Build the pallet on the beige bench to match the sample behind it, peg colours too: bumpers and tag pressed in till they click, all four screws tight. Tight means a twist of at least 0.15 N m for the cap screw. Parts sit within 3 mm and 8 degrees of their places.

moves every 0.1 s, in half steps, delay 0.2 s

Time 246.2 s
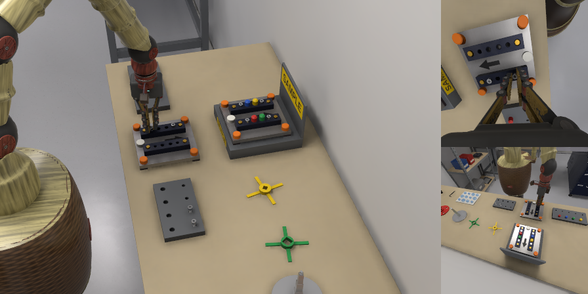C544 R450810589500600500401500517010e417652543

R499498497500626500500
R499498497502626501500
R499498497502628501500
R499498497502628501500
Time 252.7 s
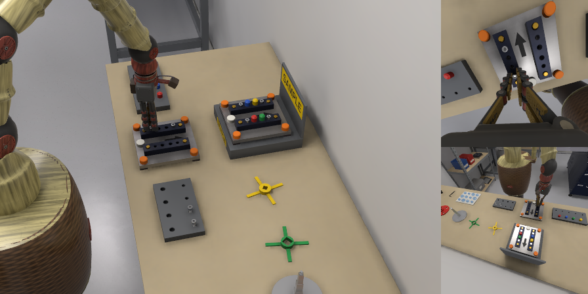C544 R450810589499600500472500404010e417653543

R499498497500628500500
R499498497500626500500
R498498496502626501500
R498498496502626501500
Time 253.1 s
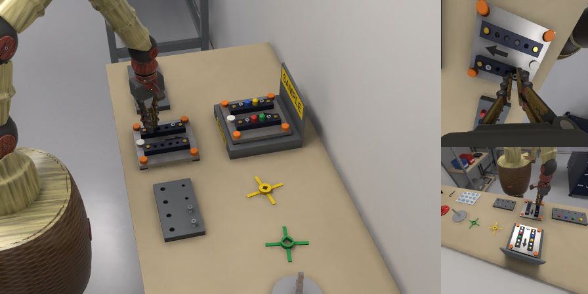C544 R450810589500600500407500462010e417653543

R498498496502628501500
R498498496500628500500
R497498498502626501500
R497498498502626501500
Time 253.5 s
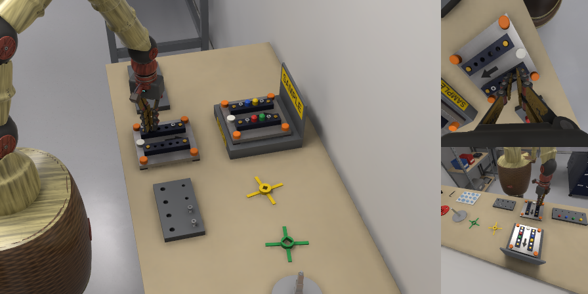C544 R450810589500600500413500549010e417653543

R498498499502626501500
R498498499502626501500
R498498499502626501500
R498498499502626501500
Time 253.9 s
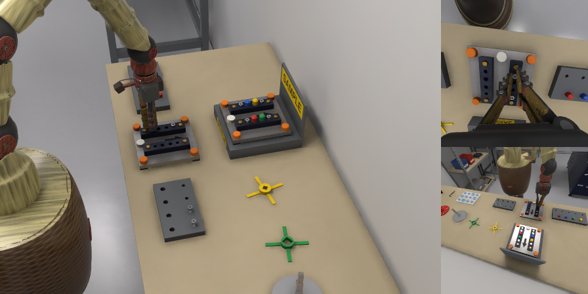C544 R450810589500600500483500599010e417653543

R498498499502626501500
R498498499503628499500
R498498499503628499500
R498498499502626501500
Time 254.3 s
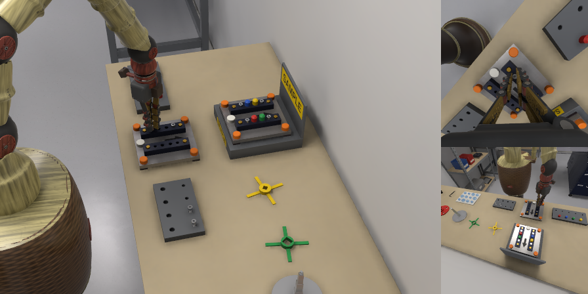C544 R450810589500600499566501575010e417653543

R498498499502626501500
R498498499500626500500
R499498497500600500500
R499498497500552500500
